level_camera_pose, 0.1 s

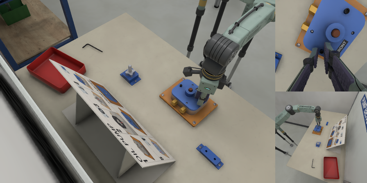R 223 691 447, 0 100 0, 34 0 94, 13. Base. Camera 766, -1 82 57, 100 1 0
R556673362500600500534500594013 B500500500

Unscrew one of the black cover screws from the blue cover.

R556673362500600500575500566013
